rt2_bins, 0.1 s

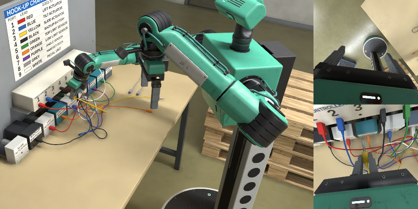R 700 -329 994, 28 -19 -94, -58 -81 -1, 15. L 505 319 1403, 0 0 -100, 0 -100 0, 110. Base. Camera 752 1182 1968, -25 -79 -56, -96 25 8

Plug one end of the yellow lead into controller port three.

0 135 123 125 128 128 128 255 128 128 128 128 128 128 0 128 128 128
